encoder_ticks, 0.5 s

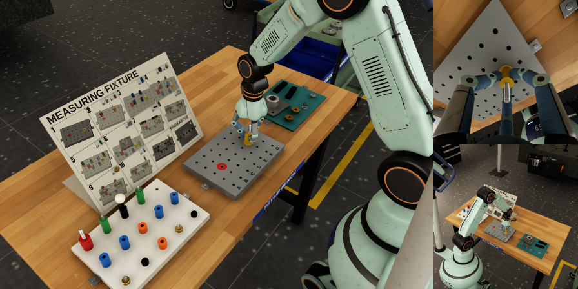R joints 12 27 112 3 34 146, 433 -93 895, 0 0 -100, -94 -35 0, 18, tips 0 -16 146, 18 5 146, -12 11 145. Torso joints 281. Base. Camera 5 610 1619, 45 -57 -69, -78 -63 1
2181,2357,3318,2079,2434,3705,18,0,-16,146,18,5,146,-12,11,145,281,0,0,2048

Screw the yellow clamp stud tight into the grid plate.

2183,2354,3322,2082,2432,3926,4,0,2,136,-14,2,129,7,-10,129,281,0,0,2048
